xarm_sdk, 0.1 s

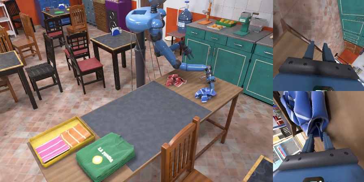R 665 -387 830, 20 -71 -67, -19 65 -74, 32. L 474 170 903, 59 0 -81, 81 0 59, 30. Base. Camera 283 -2191 1981, -17 81 -56, 98 19 -3
right.set_servo_cartesian([665.4, -386.9, 829.7, -132.3, -0.1, -164.2])
right.set_gripper_position(289)
left.set_servo_cartesian([473.8, 169.8, 903.2, 144.0, 0.0, 90.1])
left.set_gripper_position(267)
base.move(0.0, 0.0, 0.0)

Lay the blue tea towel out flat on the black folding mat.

right.set_servo_cartesian([666.0, -388.8, 828.2, -138.3, -0.2, -164.1])
left.set_servo_cartesian([473.7, 169.7, 903.4, 143.8, 0.0, 90.0])
base.move(0.0, -0.1, 0.0)
